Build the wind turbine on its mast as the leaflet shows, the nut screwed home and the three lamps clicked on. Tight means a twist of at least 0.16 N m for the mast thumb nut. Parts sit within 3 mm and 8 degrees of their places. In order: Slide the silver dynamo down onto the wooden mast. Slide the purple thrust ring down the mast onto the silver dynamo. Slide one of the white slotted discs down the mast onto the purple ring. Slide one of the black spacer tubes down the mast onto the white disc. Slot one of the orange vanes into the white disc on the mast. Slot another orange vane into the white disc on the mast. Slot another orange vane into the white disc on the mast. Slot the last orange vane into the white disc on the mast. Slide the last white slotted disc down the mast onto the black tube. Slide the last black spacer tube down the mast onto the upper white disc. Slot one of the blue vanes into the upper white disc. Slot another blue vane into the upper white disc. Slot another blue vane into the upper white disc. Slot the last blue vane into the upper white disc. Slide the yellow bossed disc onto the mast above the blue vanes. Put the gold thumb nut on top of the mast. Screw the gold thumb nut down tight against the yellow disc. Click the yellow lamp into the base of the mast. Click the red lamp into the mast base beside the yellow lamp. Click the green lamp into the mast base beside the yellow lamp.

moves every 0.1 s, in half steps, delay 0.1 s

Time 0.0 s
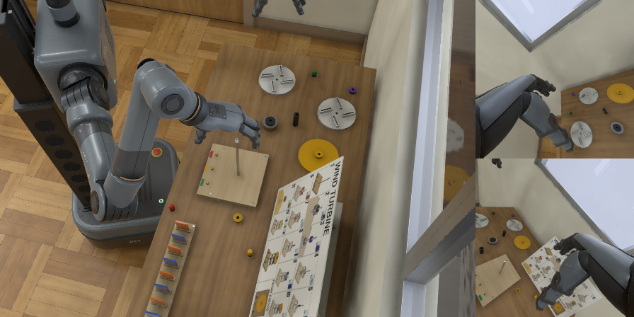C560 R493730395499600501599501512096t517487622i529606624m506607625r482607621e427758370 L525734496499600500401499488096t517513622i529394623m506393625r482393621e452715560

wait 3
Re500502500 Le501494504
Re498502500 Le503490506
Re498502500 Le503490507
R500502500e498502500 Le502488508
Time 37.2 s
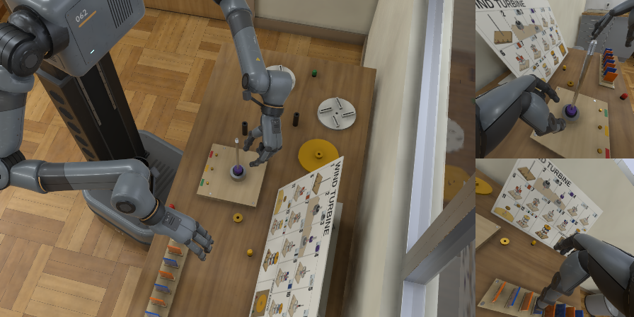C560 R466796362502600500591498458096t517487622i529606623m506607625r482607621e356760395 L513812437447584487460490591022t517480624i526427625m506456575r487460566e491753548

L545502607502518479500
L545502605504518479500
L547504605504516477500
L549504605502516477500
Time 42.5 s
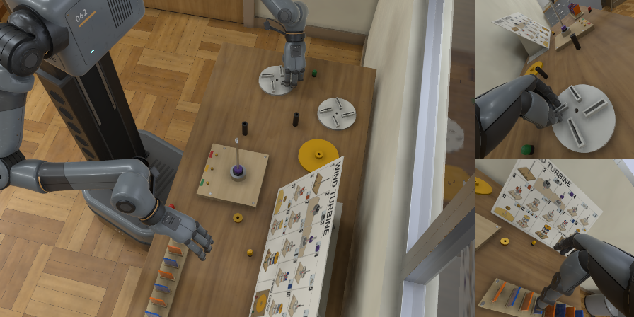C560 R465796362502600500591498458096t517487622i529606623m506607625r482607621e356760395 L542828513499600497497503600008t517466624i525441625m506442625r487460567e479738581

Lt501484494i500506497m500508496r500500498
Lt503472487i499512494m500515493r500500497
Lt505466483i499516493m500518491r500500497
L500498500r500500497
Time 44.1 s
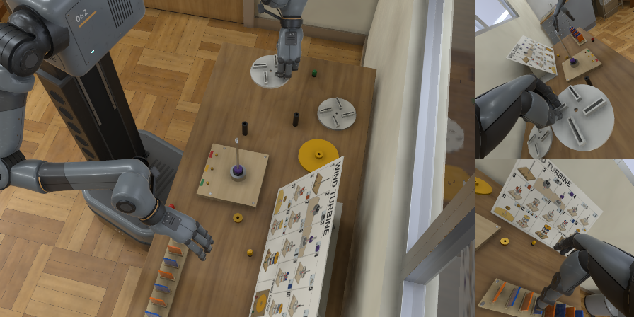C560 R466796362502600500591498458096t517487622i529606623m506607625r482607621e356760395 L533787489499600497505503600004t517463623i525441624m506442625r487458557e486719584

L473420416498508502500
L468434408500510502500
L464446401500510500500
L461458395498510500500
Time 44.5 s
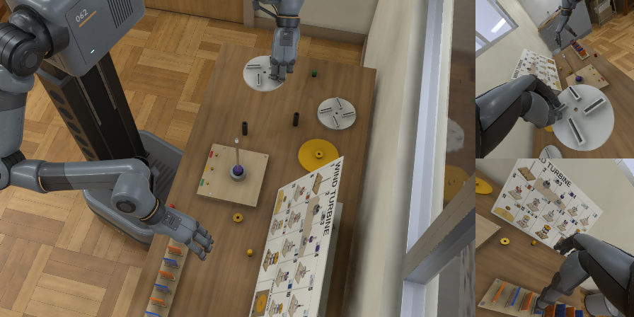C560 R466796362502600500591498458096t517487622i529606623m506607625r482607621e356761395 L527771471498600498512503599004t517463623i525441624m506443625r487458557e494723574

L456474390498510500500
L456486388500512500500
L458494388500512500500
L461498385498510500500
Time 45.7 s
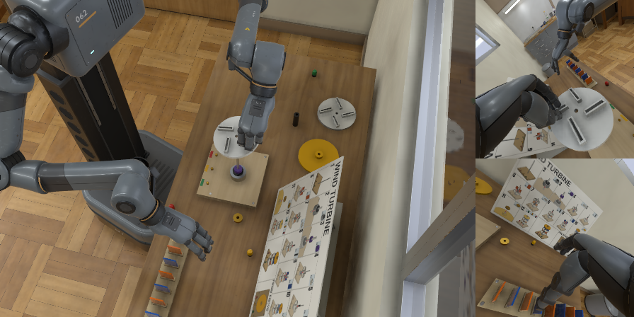C560 R466796362502600500591498458096t517487622i529606623m506607625r482607621e356761395 L507769417497600498529503596004t517463623i525442624m506443625r487458557e506737529

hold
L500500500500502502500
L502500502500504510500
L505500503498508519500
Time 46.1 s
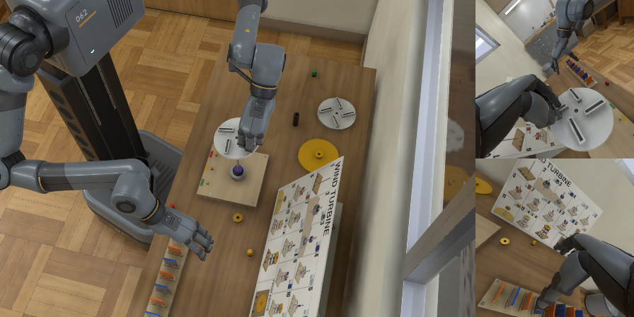C560 R466796362502600500591498458096t517487622i529606623m506607625r482607621e356761395 L507769417496600498530503595004t517463623i525442624m506443625r487458557e506737528

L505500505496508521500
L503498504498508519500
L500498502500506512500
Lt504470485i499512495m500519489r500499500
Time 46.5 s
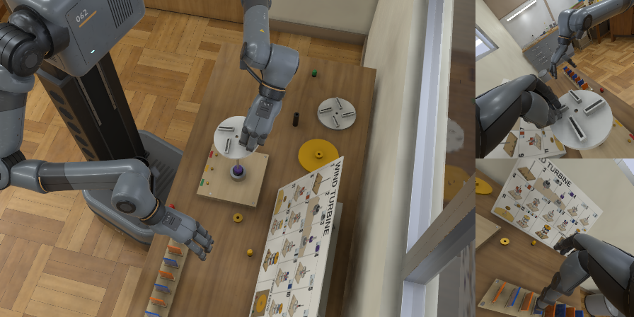C560 R466796362502600500591498458096t517487622i529606623m506607625r482607621e356761395 L508770418482598497535509593000t519459622i524448621m506442625r487458557e506737527

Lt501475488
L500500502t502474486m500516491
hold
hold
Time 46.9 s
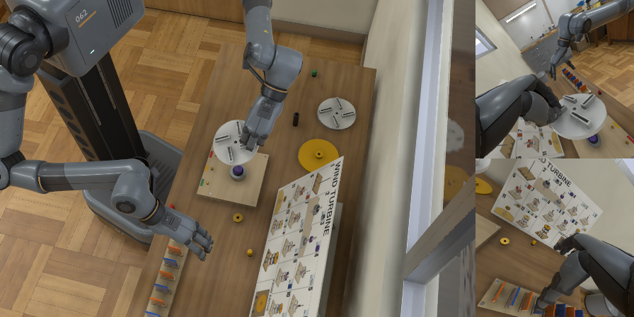C560 R465796362502600500591498458096t517487622i529606623m506607625r482607621e356760395 L508770418481598497535509593000t517457621i524448622m506444625r486457557e506737527

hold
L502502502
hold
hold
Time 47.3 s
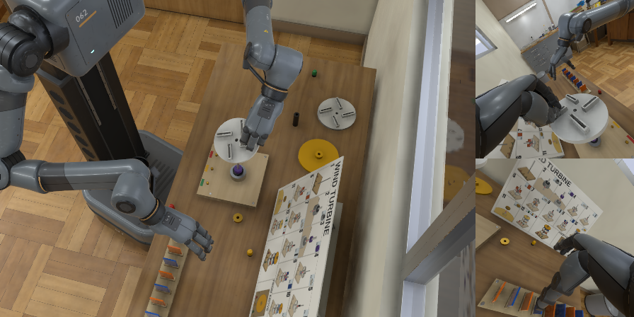C560 R465796362502600500591498458096t517487622i529606623m506607625r482607621e356761395 L508770418481598497535509593000t517456621i524448622m506444625r486457557e506737527

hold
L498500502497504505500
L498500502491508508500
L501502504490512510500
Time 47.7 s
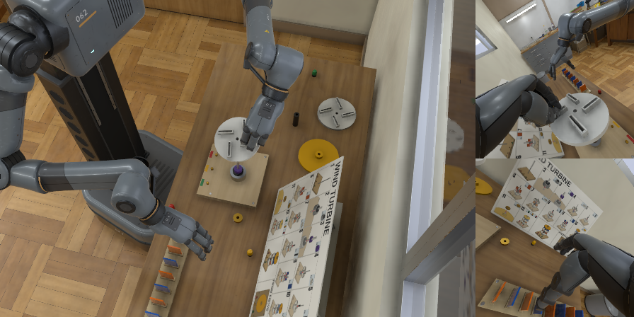C560 R466796362502600500591498458096t517487622i529606623m506607625r482607621e356761395 L508770418479598496536512592000t516456621i524448622m506444625r486457557e506738528

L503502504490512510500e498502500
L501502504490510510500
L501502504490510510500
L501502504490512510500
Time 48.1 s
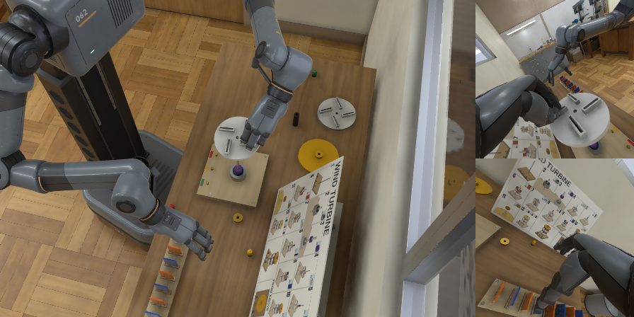C560 R466796362502600500591498458096t517487622i529606623m506607625r482607621e356760395 L508771419471595490542522588000t516456621i524448622m506444625r486457557e505740528

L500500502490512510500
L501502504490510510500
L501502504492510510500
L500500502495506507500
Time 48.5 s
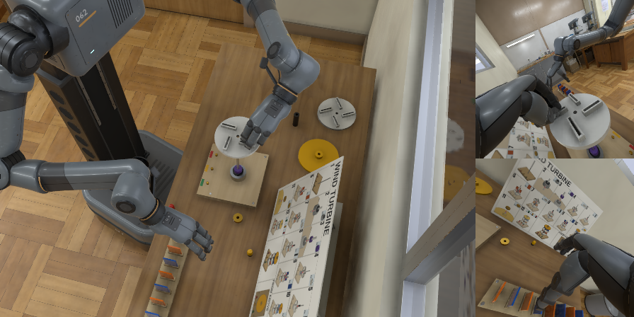C560 R466796362502600500591498458096t517487622i529606623m506607625r482607621e356760395 L508771419463592486547532582000t515456621i524448622m506444625r486457557e503742526

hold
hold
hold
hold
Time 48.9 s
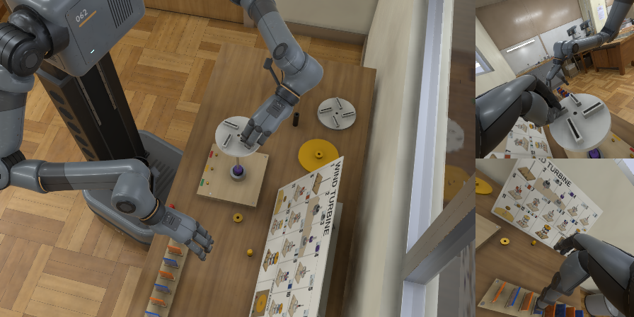C560 R466796362502600500591498458096t517487622i529606623m506607625r482607621e356760395 L508771419461591485548534581000t515456621i524448622m506444625r486457557e503742526

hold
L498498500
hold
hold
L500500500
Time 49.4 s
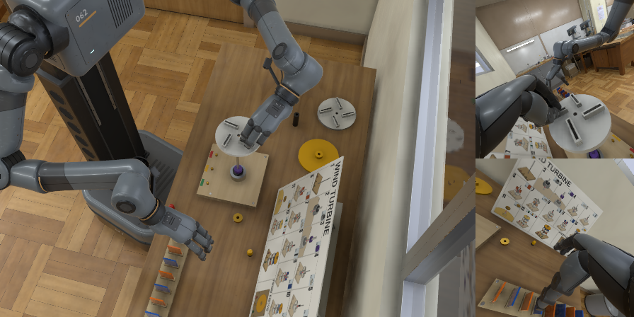C560 R466796362502600500591498458096t517487622i529606623m506607625r482607621e356760395 L508771419461591485548534581000t515456621i524448622m506444625r486457557e503742526

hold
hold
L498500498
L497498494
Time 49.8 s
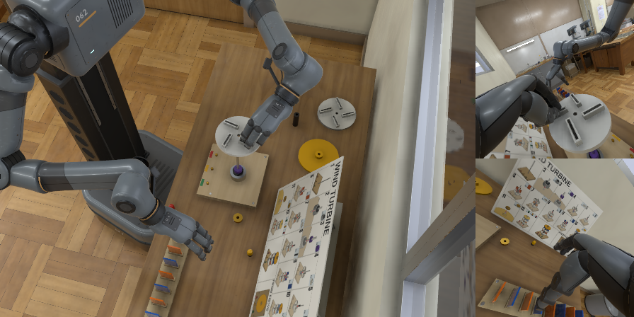C560 R466796362502600500591498458096t517487622i529606623m506607625r482607621e356760395 L508771419461591485548534581000t515456621i524448622m506444625r486457557e503742526

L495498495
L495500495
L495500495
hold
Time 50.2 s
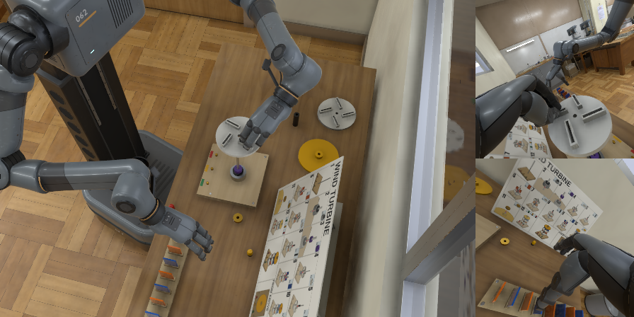C560 R466796362502600500591498458096t517487622i529606623m506607625r482607621e356760395 L507771418461591485548534581000t514455621i524448622m506444625r486457557e503742525

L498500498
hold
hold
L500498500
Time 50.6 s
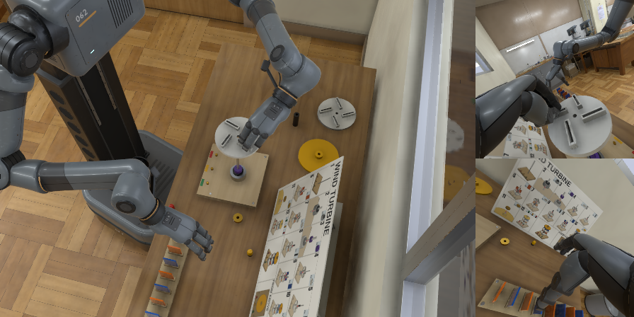C560 R466796362502600500591498458096t517487622i529606623m506607625r482607621e356760395 L507771417461591485548534581000t514455621i524448622m506444625r486457557e503742525

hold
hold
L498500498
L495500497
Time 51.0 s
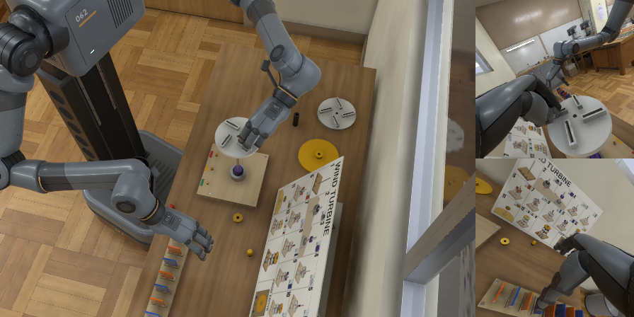C560 R466796362502600500591498458096t517487622i529606623m506607625r482607621e356760395 L507771417461591485548534581000t514455621i524448622m506444625r486457557e503742524

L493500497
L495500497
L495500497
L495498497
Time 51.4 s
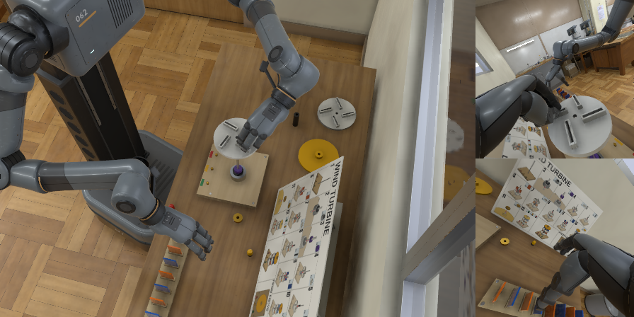C560 R466796362502600500591498458096t517487622i529606623m506607625r482607621e356760395 L505771416461591485548534581000t514455621i524448622m506444625r486457557e503742524

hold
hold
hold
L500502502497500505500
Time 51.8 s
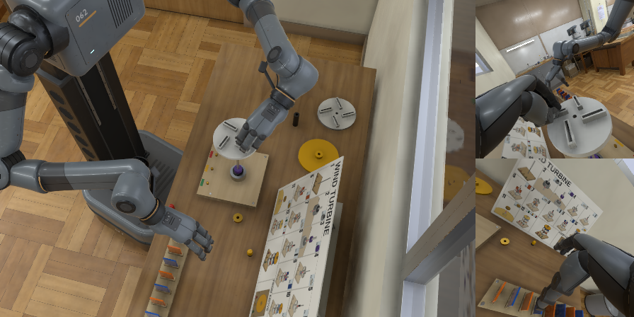C560 R466796362502600500591498458096t517487622i529606623m506607625r482607621e356760395 L505771416461591485548534581000t514455621i524448622m506443625r486457557e503742524

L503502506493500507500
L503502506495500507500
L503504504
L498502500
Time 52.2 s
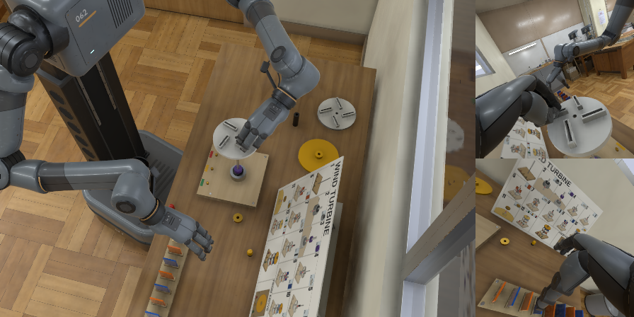C560 R466796362502600500591498458096t517487622i529606623m506607625r482607621e356760395 L505772417457589483547538580000t514455621i524448622m506443625r486457557e502744525

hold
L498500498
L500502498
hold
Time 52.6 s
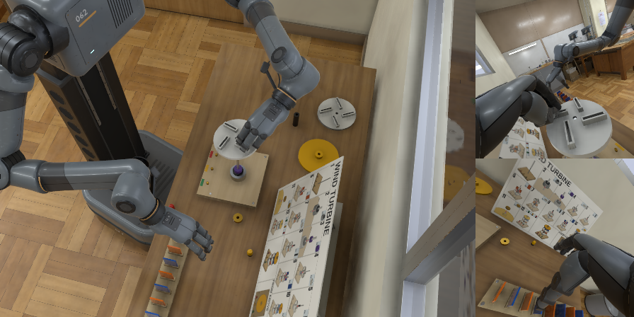C560 R466796362502600500591498458096t517487622i529606623m506607625r482607621e356760395 L505772417457589483547538580000t514455621i524448622m506443625r486457557e502744524

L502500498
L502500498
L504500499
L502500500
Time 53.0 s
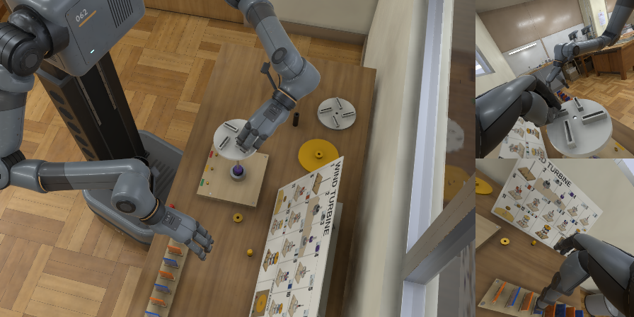C560 R466796362502600500591498458096t517487622i529606623m506607625r482607621e356760395 L505772417457589483547538580000t514455621i524448622m506443625r486457557e502744524

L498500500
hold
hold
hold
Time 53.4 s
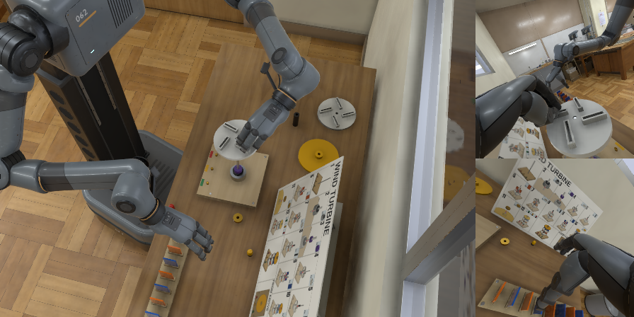C560 R466796362502600500591498458096t517487622i529606623m506607625r482607621e356760395 L505772417457589483547538580000t514455621i524448622m506443625r486457557e502744524

L500504500
L500508498
L500510498
L500510498
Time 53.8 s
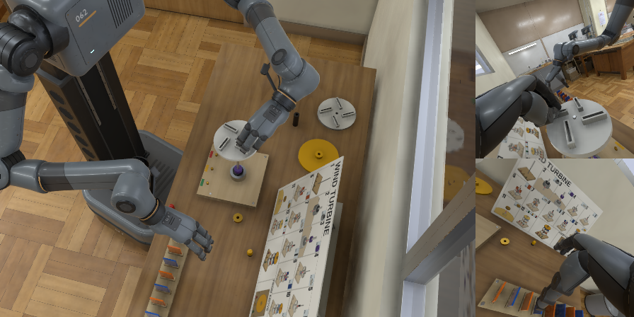C560 R466796362502600500591498458096t517487622i529606623m506607625r482607621e356760395 L505774417457589483547538580000t514455621i524448622m506443625r486457557e502745524

L500510500
L502512500
L500512500
L500512502
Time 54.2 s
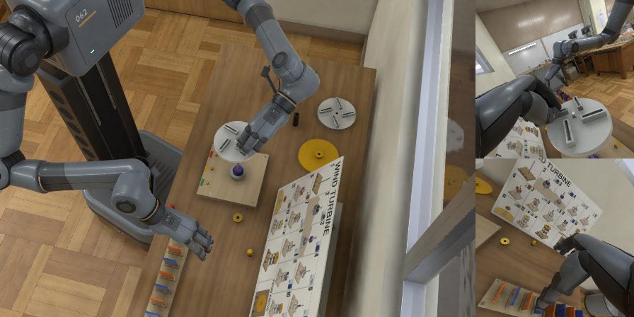C560 R466796362502600500591498458096t517487622i529606623m506607625r482607621e356760395 L505776417457589483547538580000t514455621i524448622m506443625r486457557e501745524

hold
hold
hold
L500508500500498500500
